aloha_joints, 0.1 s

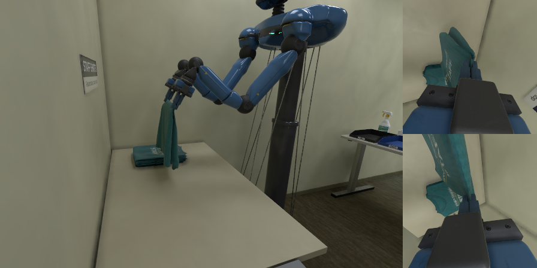R joints -12 31 101 -6 -105 -81, 654 -118 427, 47 0 -88, 88 0 47, 6. L joints -12 31 101 -6 -105 99, 654 112 424, 47 0 -88, 88 0 47, 7. Torso joints 843. Base. Camera 857 1117 571, -31 -91 -27, -95 32 3
[-0.217, 0.547, 1.762, -0.105, -1.831, 1.733, 0.07, -0.205, 0.547, 1.769, -0.097, -1.837, -1.415, 0.06, 0.843, 0.000, 0.000, 0.000]

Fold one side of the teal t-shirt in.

[-0.219, 0.544, 1.768, -0.107, -1.831, 1.734, 0.04, -0.205, 0.544, 1.775, -0.097, -1.837, -1.416, 0.04, 0.843, 0.025, 0.022, 0.007]
